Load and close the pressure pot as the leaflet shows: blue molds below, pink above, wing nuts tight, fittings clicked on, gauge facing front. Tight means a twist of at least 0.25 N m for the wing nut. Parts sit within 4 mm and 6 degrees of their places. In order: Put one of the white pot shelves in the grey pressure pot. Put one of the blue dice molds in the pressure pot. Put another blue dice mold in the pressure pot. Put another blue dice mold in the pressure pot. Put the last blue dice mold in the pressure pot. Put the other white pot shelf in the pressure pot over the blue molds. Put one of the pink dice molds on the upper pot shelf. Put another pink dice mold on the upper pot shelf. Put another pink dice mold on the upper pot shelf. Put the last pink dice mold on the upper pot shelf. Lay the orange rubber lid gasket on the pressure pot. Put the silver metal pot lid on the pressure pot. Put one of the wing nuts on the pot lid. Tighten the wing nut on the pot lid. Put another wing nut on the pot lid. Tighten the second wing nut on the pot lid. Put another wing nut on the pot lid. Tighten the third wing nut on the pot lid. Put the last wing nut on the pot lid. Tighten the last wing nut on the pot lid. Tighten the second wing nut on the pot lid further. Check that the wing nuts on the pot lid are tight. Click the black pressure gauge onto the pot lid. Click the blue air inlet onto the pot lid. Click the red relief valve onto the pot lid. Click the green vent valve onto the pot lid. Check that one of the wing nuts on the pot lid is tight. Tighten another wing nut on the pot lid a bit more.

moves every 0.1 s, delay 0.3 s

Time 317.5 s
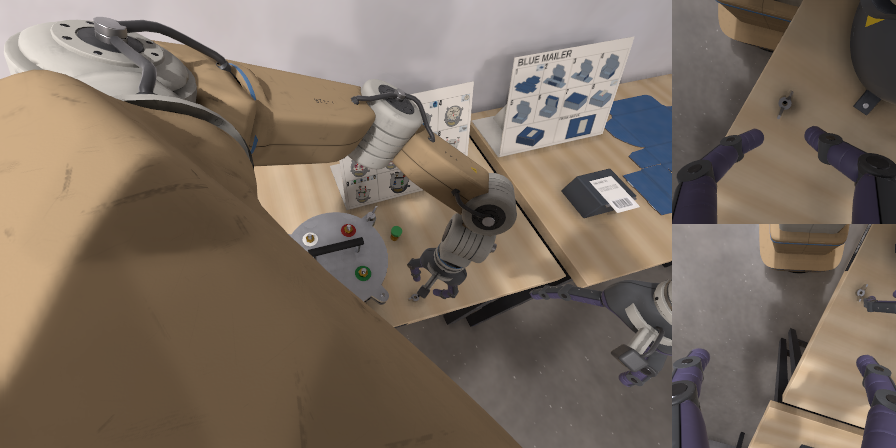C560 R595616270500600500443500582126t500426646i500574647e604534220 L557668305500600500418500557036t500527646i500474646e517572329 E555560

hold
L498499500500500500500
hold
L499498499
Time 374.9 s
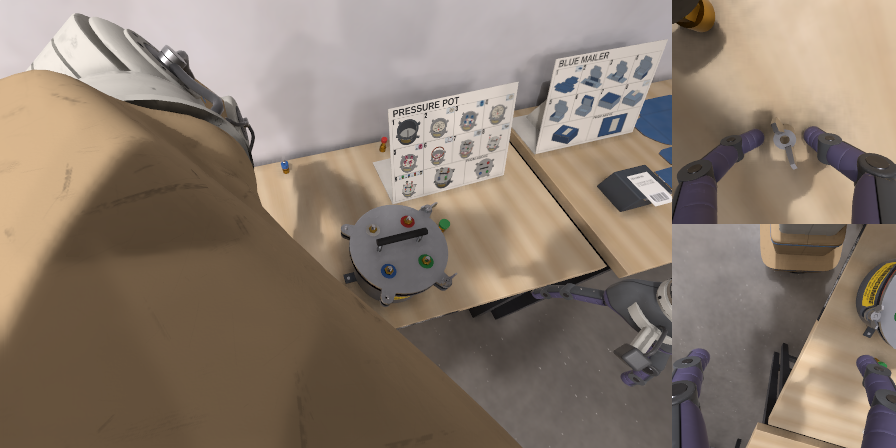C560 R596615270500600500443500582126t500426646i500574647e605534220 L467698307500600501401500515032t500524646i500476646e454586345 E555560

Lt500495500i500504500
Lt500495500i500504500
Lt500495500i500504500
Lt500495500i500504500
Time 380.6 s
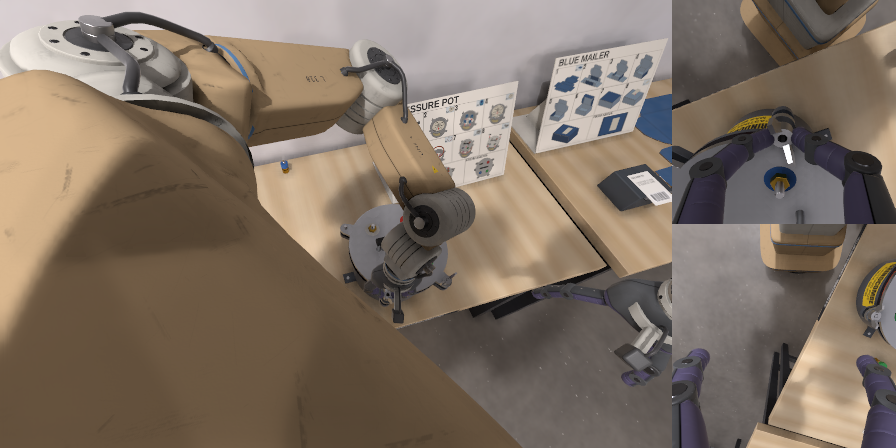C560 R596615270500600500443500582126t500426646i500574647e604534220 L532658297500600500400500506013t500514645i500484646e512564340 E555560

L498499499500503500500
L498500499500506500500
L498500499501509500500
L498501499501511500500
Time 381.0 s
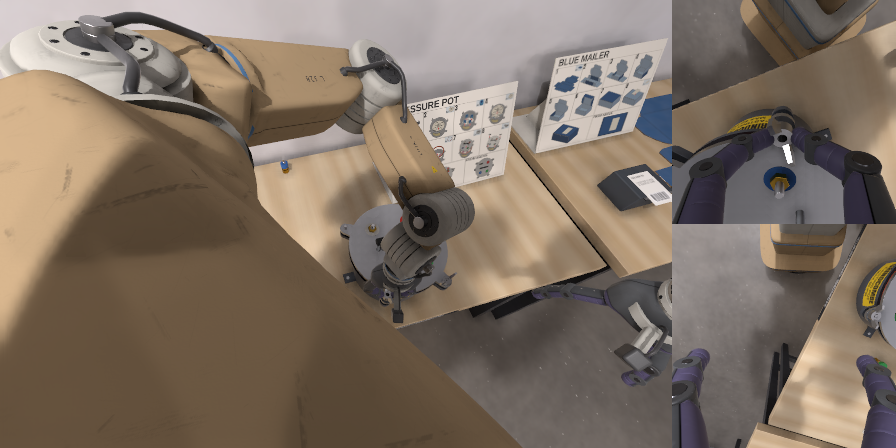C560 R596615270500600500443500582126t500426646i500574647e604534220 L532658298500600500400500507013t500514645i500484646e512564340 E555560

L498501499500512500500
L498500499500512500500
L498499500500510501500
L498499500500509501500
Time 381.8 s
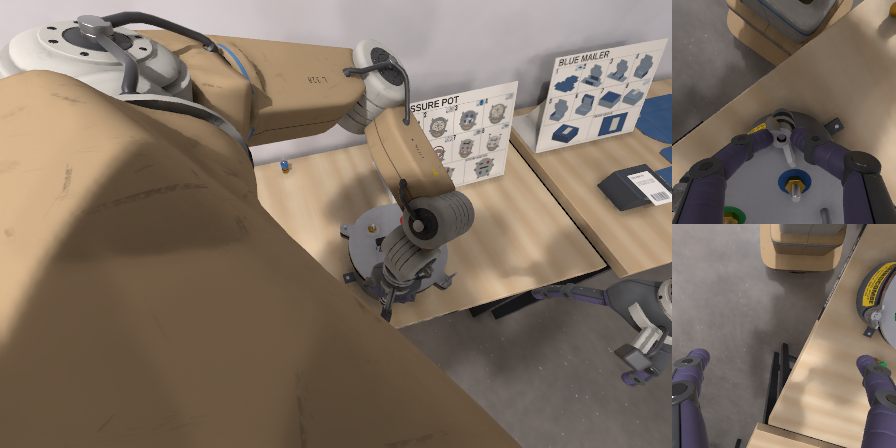C560 R595615270500600500443500582126t500426646i500574647e604534220 L532659297500600501407500536013t500513645i500484646e513563340 E555560

L498499500500532500500
L498500500500533500500
L498500500501532500500
L498499500501530500500
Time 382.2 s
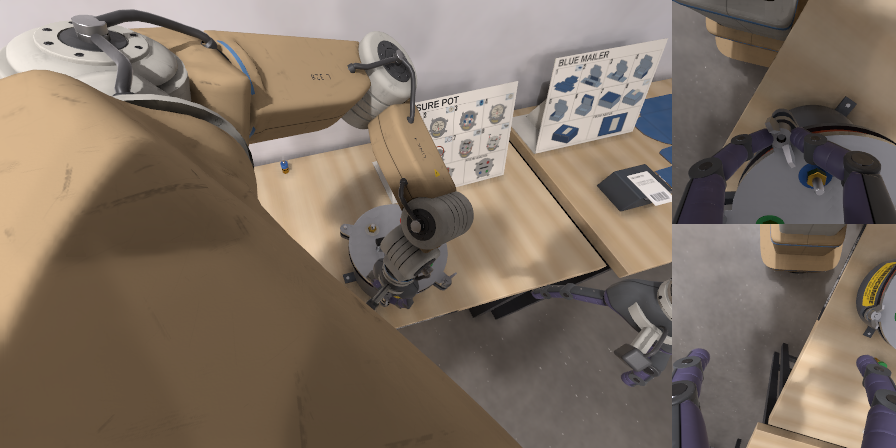C560 R595615270500600500443500582126t500426646i500574647e604534220 L532659297501600500431500573013t500513645i500484646e515560339 E555560

L498500500500519501500
hold
hold
hold
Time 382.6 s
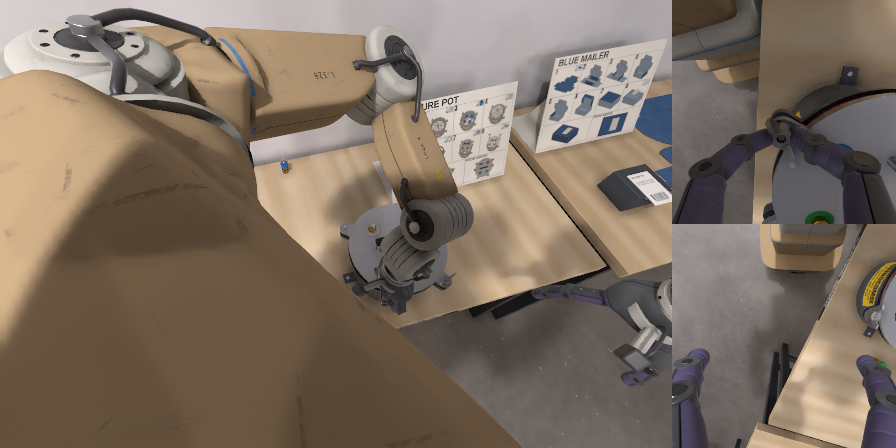C560 R595615270500600500443500582126t500426646i500574647e604534220 L532659297501600501469500595013t500513645i500484646e517559339 E555560

Lt500495498i500510496
L498499500t500501500i500501500
Lt500502500i500498500
Lt500504500i500496500
Lt500512500i500490500
Lt500524501i500476500
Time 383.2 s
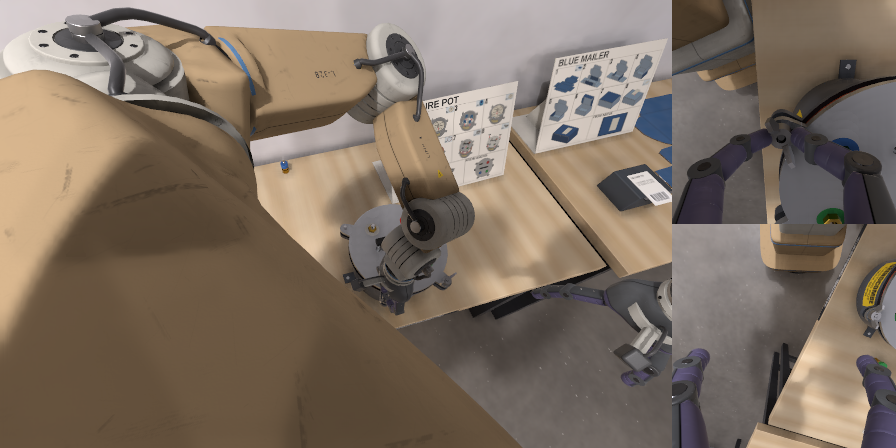C560 R596615270500600500443500582126t500426646i500574647e604534220 L532659297500600500471500596016t500514645i500482646e517559339 E555560

Lt500527501i500474500
Li500482500
hold
Li500498500
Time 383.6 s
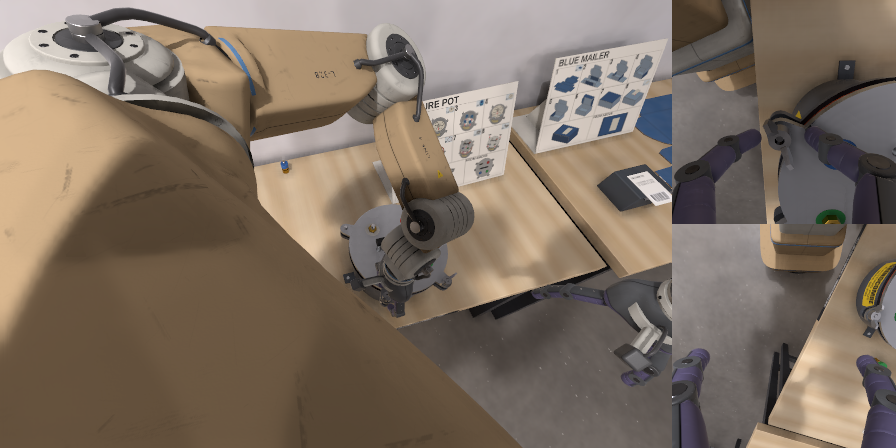C560 R596615270500600500443500582126t500426646i500574647e604534220 L532660298500600500471500596048t500532646i500467647e517559338 E555560

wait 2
Lt500501500
L500498499
L500497499
L499495499
L499495499
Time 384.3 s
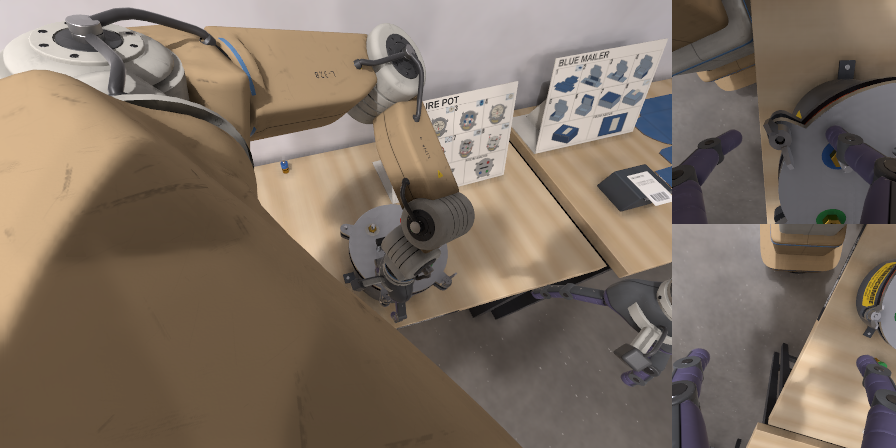C560 R596615270500600500443500582126t500426646i500574647e604534220 L532659297500600500471500596075t500546646i500455647e517559338 E555560

L499495499
L500496496
L501497491e506497493
L503498487e509498490
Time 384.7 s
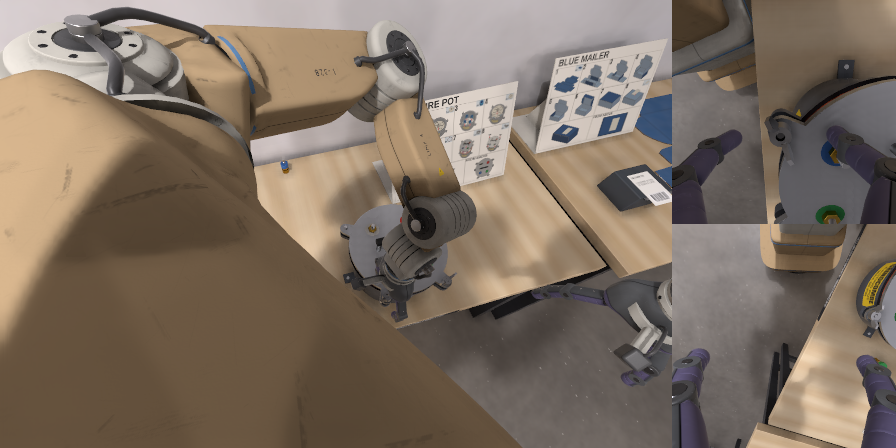C560 R596615270500600500443500582126t500426646i500574647e604534220 L532658297500600500471500596075t500546646i500455647e517558339 E555560

L505498486
L506499488
L507499491
L507499494
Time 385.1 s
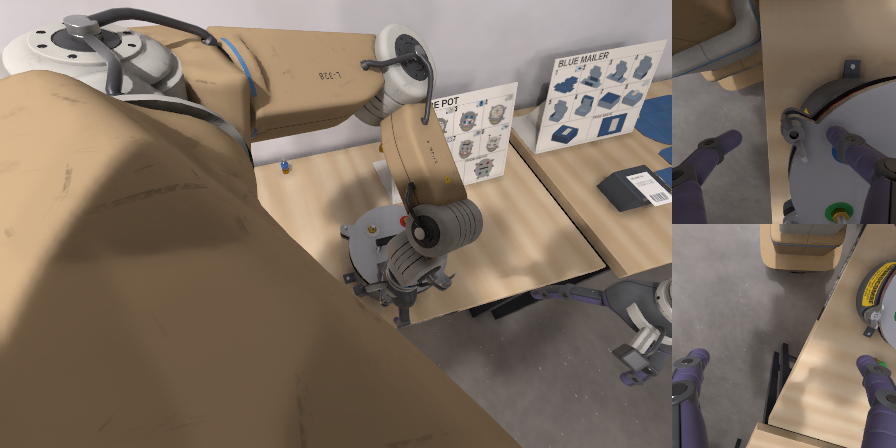C560 R596616270500600500443500582126t500426646i500574647e604534220 L533658293500600500471500596075t500546646i500455647e520557335 E555560

L508498495
L508498494
L507499492
L506499489
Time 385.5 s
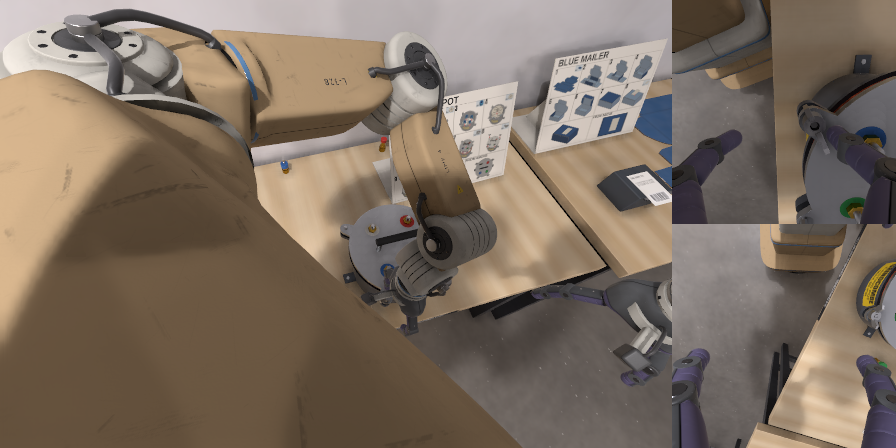C560 R596615270500600500443500582126t500426646i500574647e604534220 L537658290500600500471500596075t500546646i500455647e522558332 E555560

L504499488t500497500
L502499487t500495500
L499499487
L495499487t500493499
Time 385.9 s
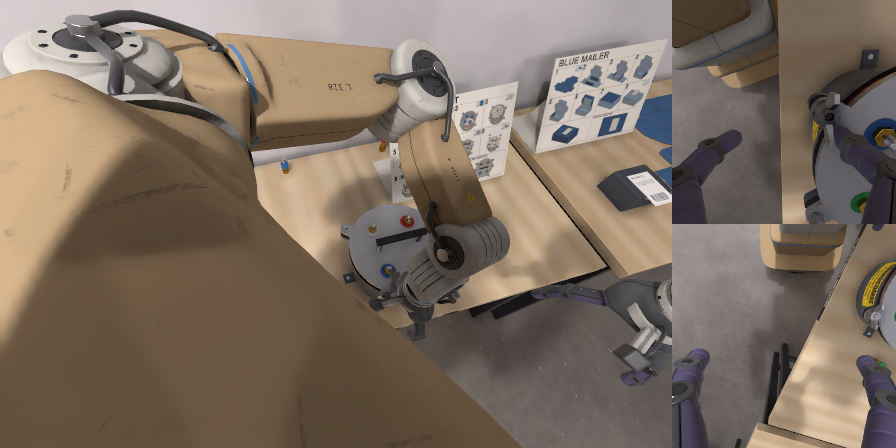C560 R596615270500600500443500582126t500426646i500574647e604534220 L540658287500600501471499596079t500550646i500455647e525558328 E555560

L491499487t500493499
L487499489t500493499
L485499493t500496500
L486499498
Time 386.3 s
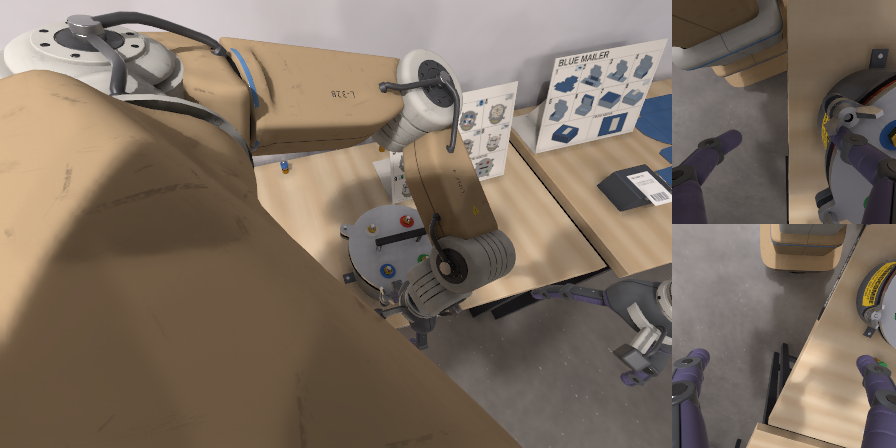C560 R595615270500600500443500582126t500426646i500574647e604534220 L539658283501600501472499596077t500548646i500455647e525559326 E555560

L487500502t500501501
L488500505
L489500507t500504501
L492499509
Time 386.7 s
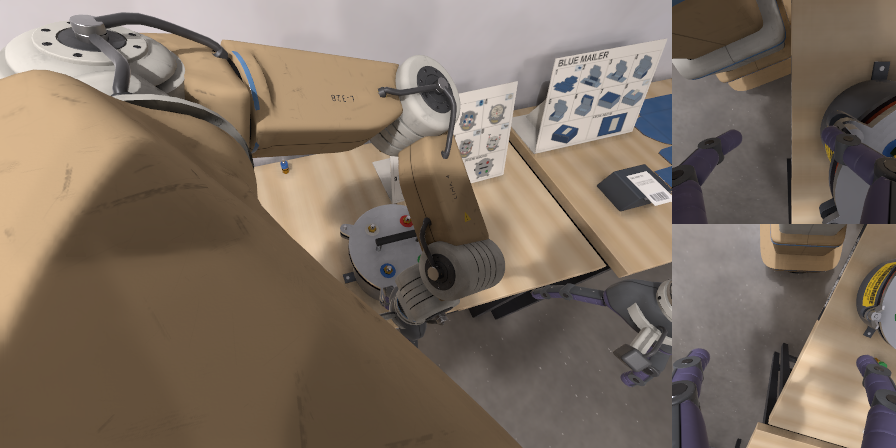C560 R595615270500600500443500582126t500426646i500574647e604534220 L534658281501600501472500596070t500541645i500455647e525560326 E555560

L494499511t500505500
L497499512t500506500
L500499512t500507500
L503499511
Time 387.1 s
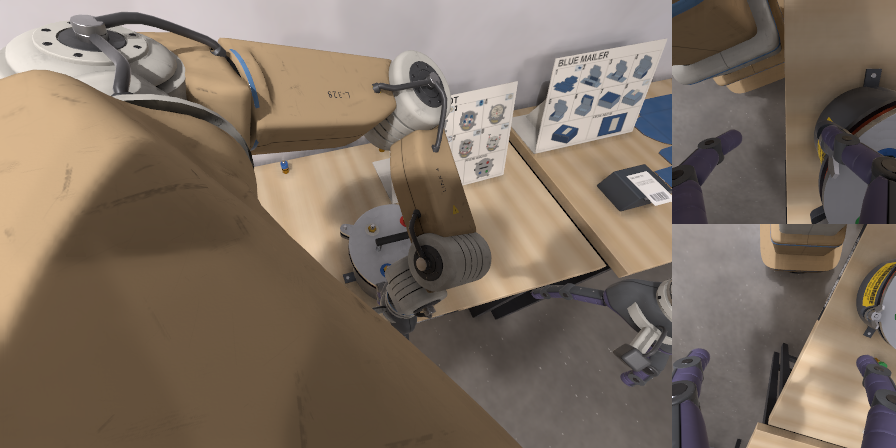C560 R596615270500600500443500582126t500426646i500574647e604534221 L531658285500600500472500596071t500542646i500455647e523561330 E555560

L506499510t500506500
L509499508e500493503
L510499506
L511499502t500502499
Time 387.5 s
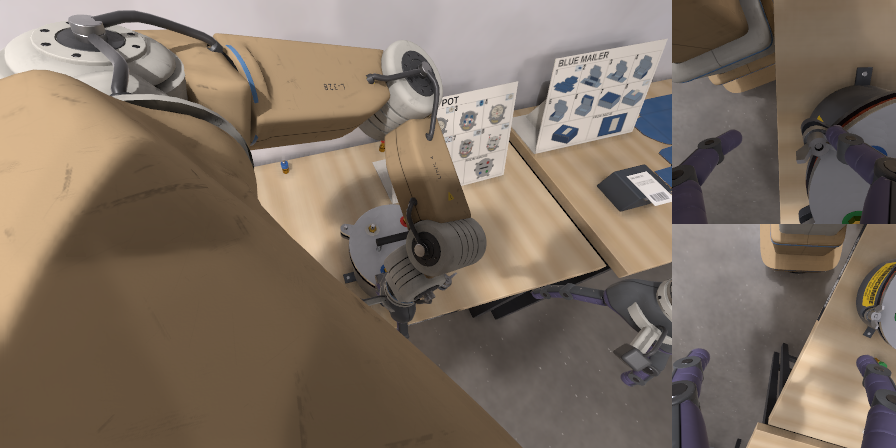C560 R596615270500600500443500582126t500426646i500574647e604534220 L532658289500600500471500596075t500547646i500455647e521560333 E555560

L511499498t500500499
L510498494t500498499
L508498492t500497500
L506498490t500496500
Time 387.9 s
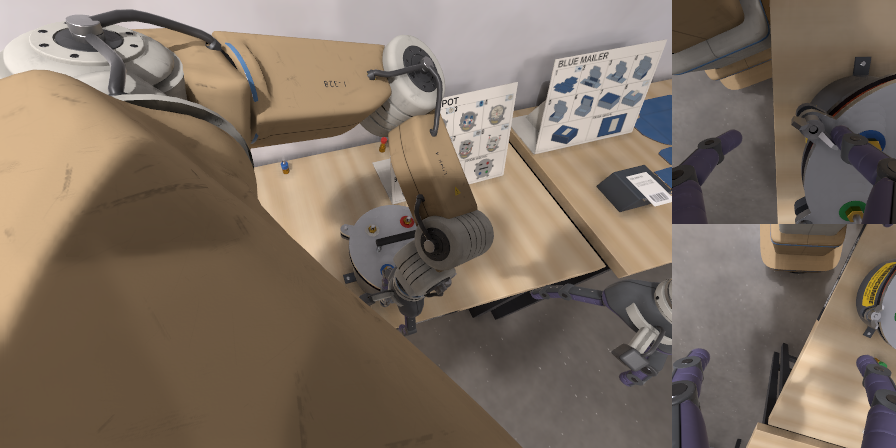C560 R596616270500600500443500582126t500426646i500574647e604534220 L537659290500600500471500596079t500551646i500455647e522559332 E555560

L504499489t500495500
L502499488t500494500
L499498487t500493501
L496498487t500492501
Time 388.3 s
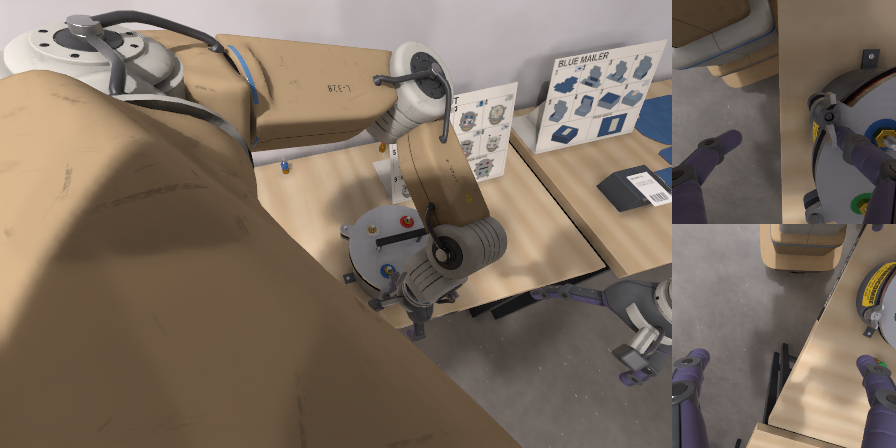C560 R596616270500600500443500582126t500426646i500574647e604534220 L539659288500600500471500596080t500551645i500455647e524559329 E555560

L493498488t500491501
L490499490t500492500
L486500492t500493500
L485499496t500498500
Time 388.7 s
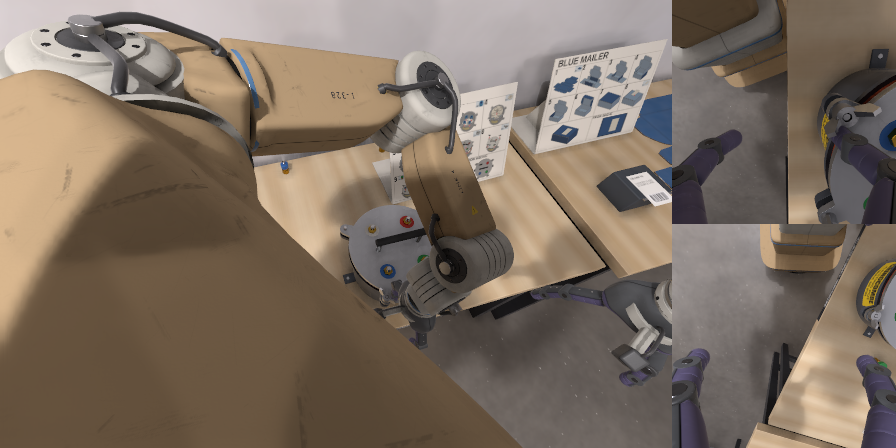C560 R595616270500600500443500582126t500426646i500574647e604534220 L539658283501600501472499596077t500548646i500455647e525560325 E555560

L485499500
L486499503t500502500
L488500506t500504500
L490500508t500505500
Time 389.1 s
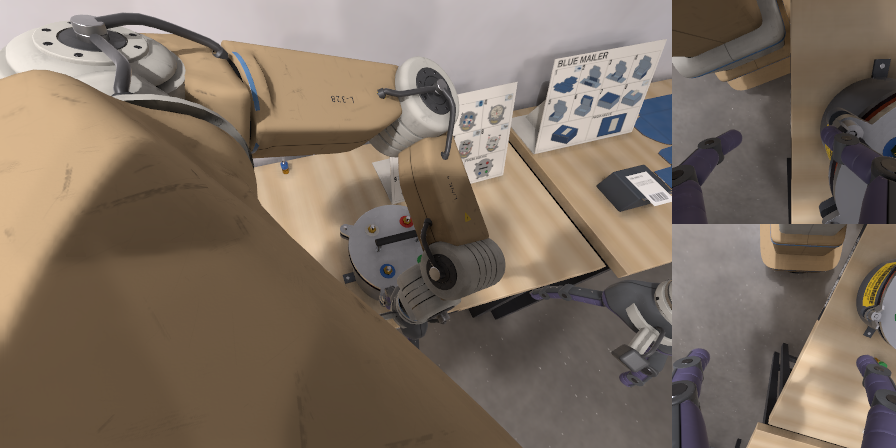C560 R595616270500600500443500582126t500426646i500574647e604534220 L534658282501600500472500596069t500541646i500455647e525561326 E555560

L493500510t500507500
L495500512t500508500
L497500514t500509499
L500500514t500511499
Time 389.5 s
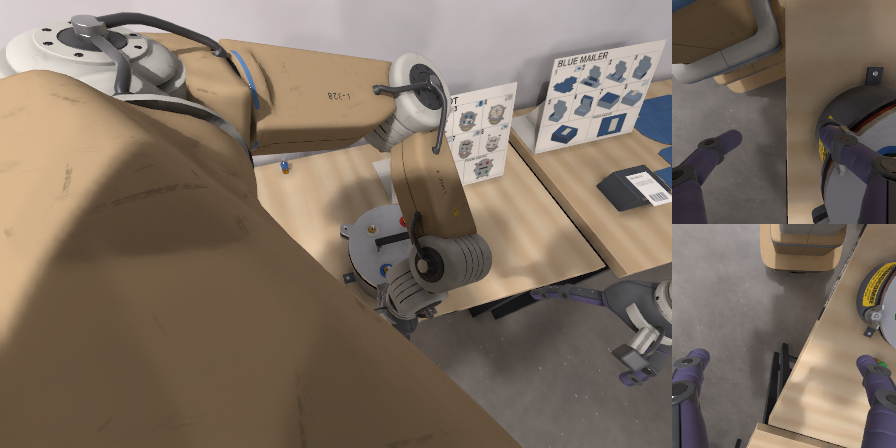C560 R595616270500600500443500582126t500426646i500574647e604534221 L532658284501600500472500596069t500540646i500455647e523561328 E555560

L503500513t500513500
L507499511t500513500
L509499510t500512500
L511499505e503494500
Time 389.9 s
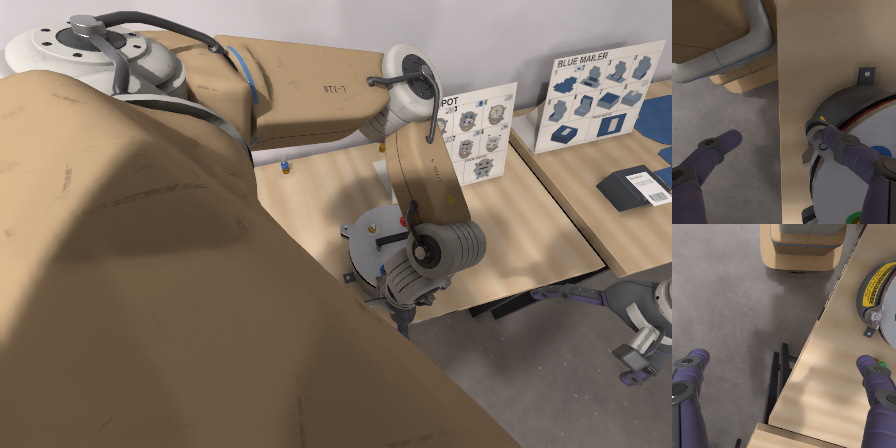C560 R596616270500600500443500582126t500426646i500574647e604534221 L532659288500600500471500596070t500541645i500455647e522561332 E555560

L512499501
L510499497t500499500
L507498495t500495501
L504498495t500492501
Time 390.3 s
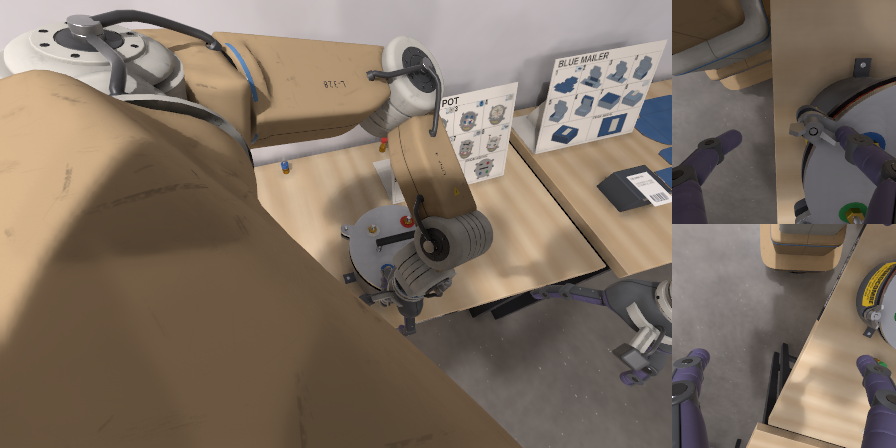C560 R596616270500600500443500582126t500426646i500574647e604534220 L536659291500600500471500596085t500556645i500455647e522559332 E555560

Lt500491501
Lt500493500
L498499499
hold
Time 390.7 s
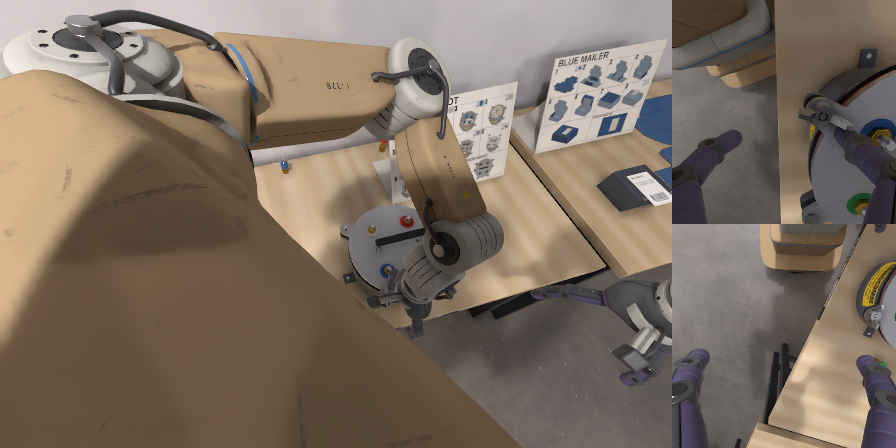C560 R595616270500600500443500582126t500426646i500574647e604534220 L539659289500600500471500596078t500550646i500455647e523558330 E555560

L499497500t500492500i500512500
L499494500t500491500
L499490499t500491500i500512500
L499487499t500489500i500512500
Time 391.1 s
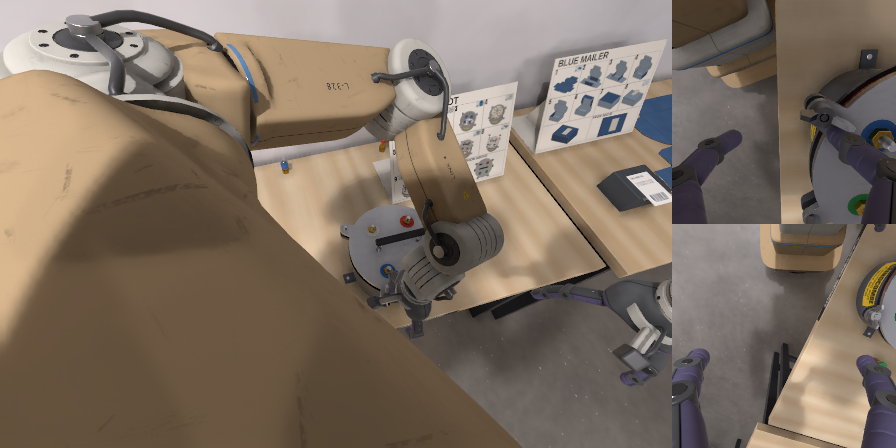C560 R596616270500600500443500582126t500426646i500574647e604534220 L538658289500600500471500596071t500544646i500456647e523558330 E555560

L497488502500495500500t500489500i500512500
L493492507500485500500t500488500i500512500
L490495510500475500500t500488500i500510500
L489498511500470500500t500495500i500505500
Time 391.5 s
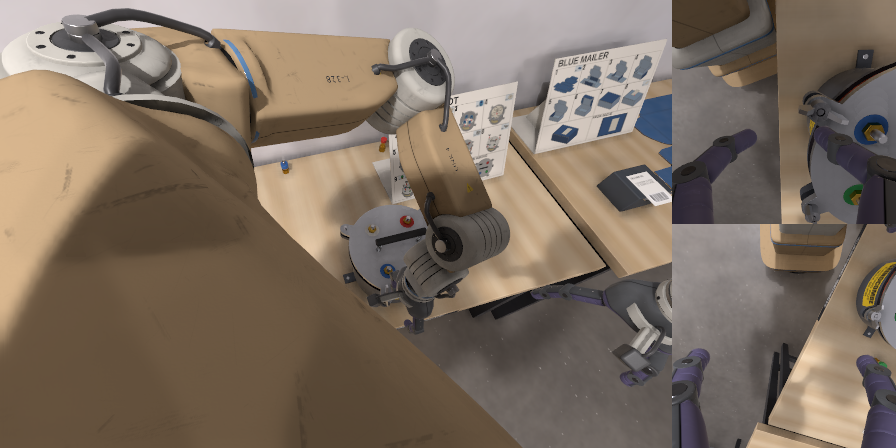C560 R596616270500600500443500582126t500426646i500574647e604534220 L538655289500600500471500596046t500533646i500470647e523556331 E555560

L489499511500469500500t500495500i500504500
L489499510500472500500t500498499i500505498e490501512
L491501509501480500500t500491497i500513495
L495506504501491500500t500498500i500504499
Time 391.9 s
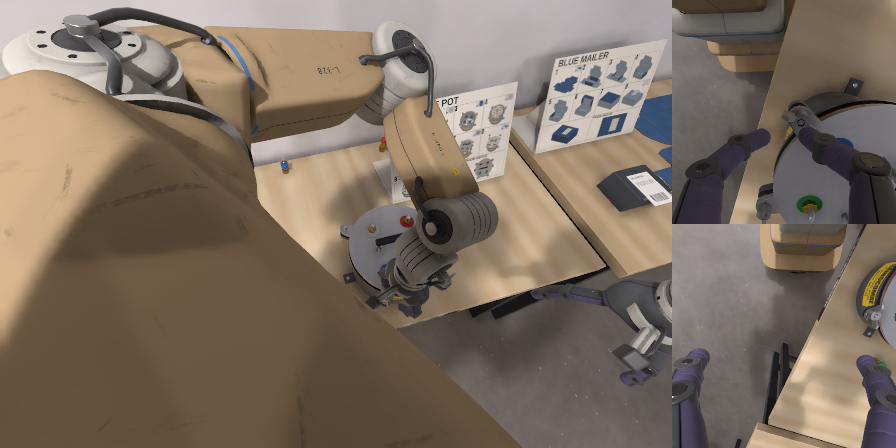C560 R596616270500600500443500582126t500426646i500574647e604534220 L535653294500600500437500578024t500521646i500481647e519557336 E555560

L498509501500498500500t500494498i500509497
L499510499t500503502i500493503
L499509499
L500506499
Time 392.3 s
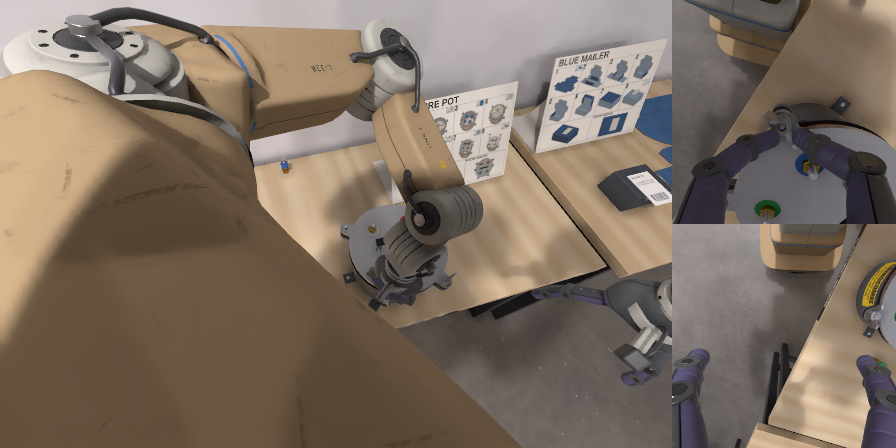C560 R596615270500600500443500582126t500426646i500574647e604534220 L532655297500600501421500561010t500515645i500489644e516559340 E555560

L499504499500506500500i500492503
L498503499500516500500i500491504
L498503499500529500500i500489505
L498503499501542501500i500487506
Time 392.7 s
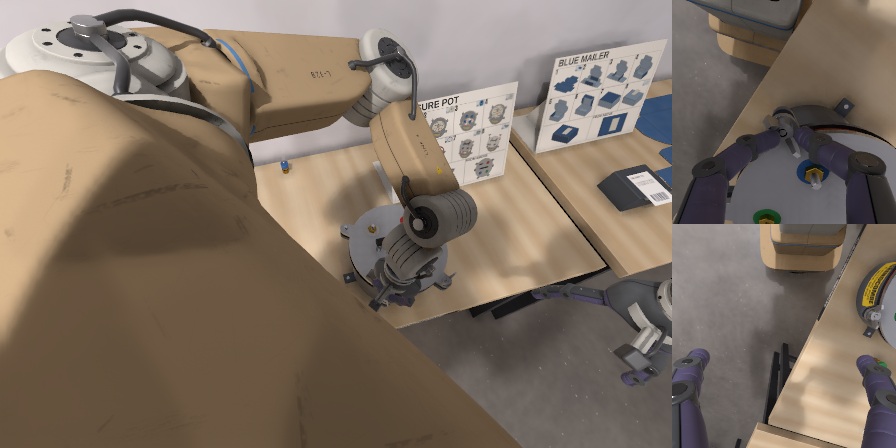C560 R596615270500600500443500582126t500426646i500574647e604534220 L532658297501600500423500563011t500518646i500490643e515560340 E555560

L497503498501550501500i500486506e509491494
L497502498500552501500i500485507e509489494
L496503498500553501500i500484507e508490494
L496503499500553500500i500483507e505496496
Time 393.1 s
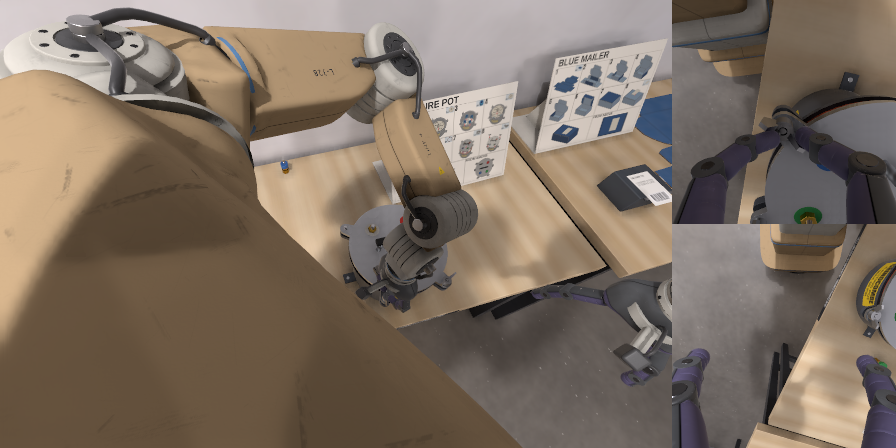C560 R596615270500600500443500582126t500426646i500574647e604534220 L533658297501600501467500594013t500518646i500489643e517557338 E555560

L496503499500554501500i500482507e502501498
L495504499501553501500i500481507e500504498
L495504499501553500500i500480506e500504498
L494504500501553500500i500479506e500504499
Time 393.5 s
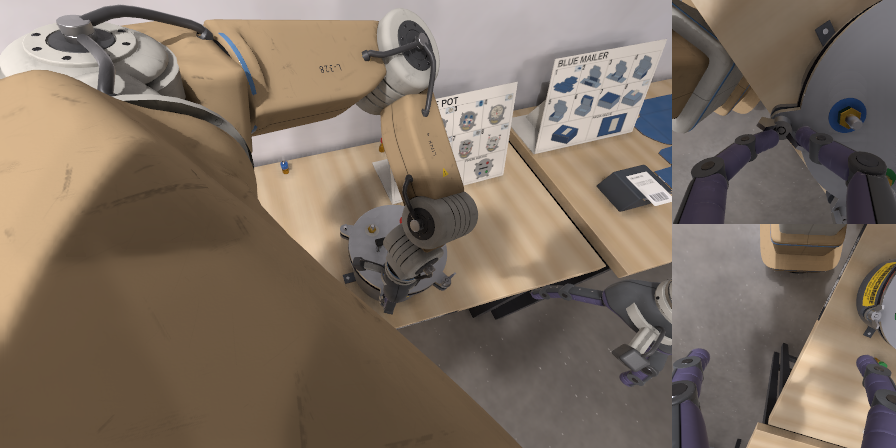C560 R595615270500600500443500582126t500426646i500574647e604534220 L533657297501600499543500590014t500518646i500488645e519554338 E555560

L494504501501552501500t500499499i500478506e499504500
L494504501501554501500i500477506e499503499
L494505502501554500500i500476506e499503500
L494505503500552500500i500475507e499503501
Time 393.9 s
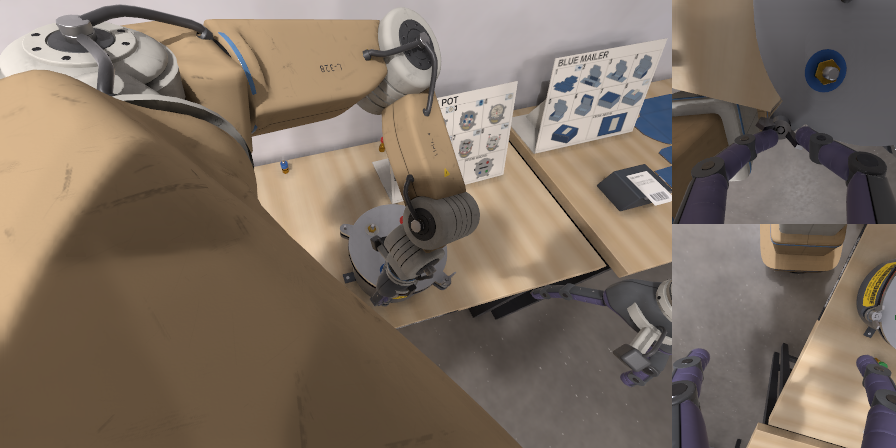C560 R595615270500600500443500582126t500426646i500574647e604534221 L533657297501600499589499545015t500519646i500487645e520554337 E555560

L495504504501552501500i500474507e498504501
L496504504501553500500i500473507
L496505505501553500500i500472507e498502501
L497505505501553500500t500498500e499502501
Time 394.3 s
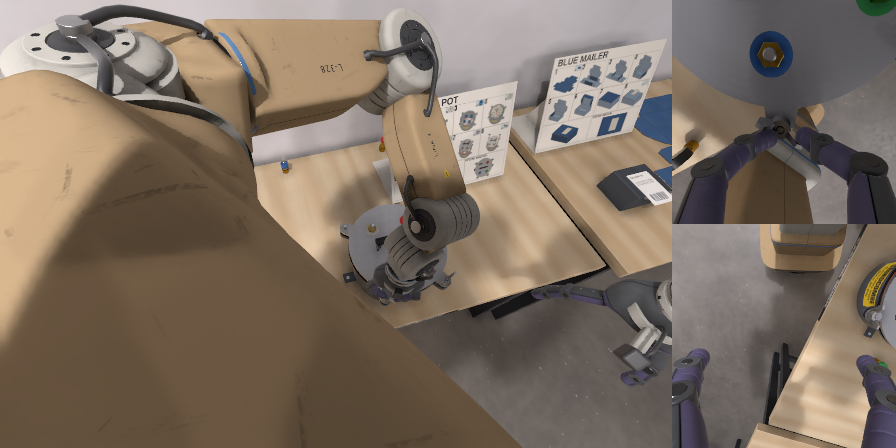C560 R596615270500600500443500582126t500426646i500574647e604534221 L533657296500600499595500469015t500519646i500487645e520554338 E555560

L497505505500552500500i500471506e498504502
L498505505500553500500i500471506e499503501
L499506505500553499500t500499500i500470506e497504502
L500506505500552499500i500469506e499501500
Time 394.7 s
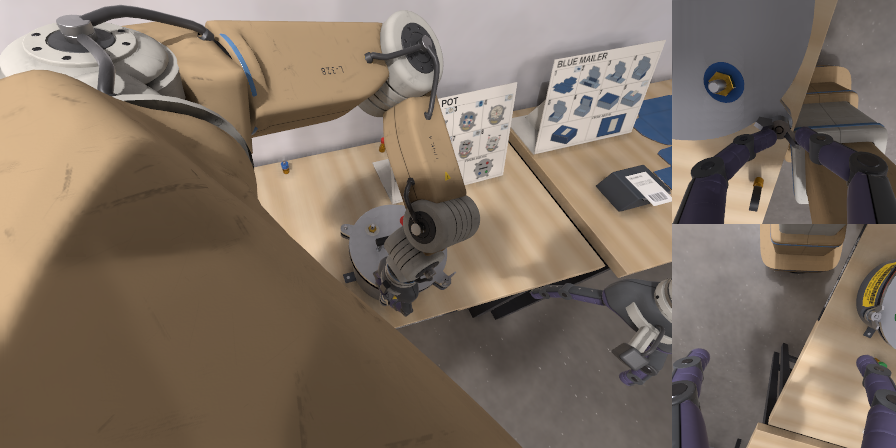C560 R596616270500600500443500582126t500426646i500574647e604534222 L532658296499600500547500411016t500518646i500486646e521554337 E555560

L501506505500547500500i500468506e502498498
L502506504500537500500
L502505503500523499500i500467506
L502505503500511499500i500466506
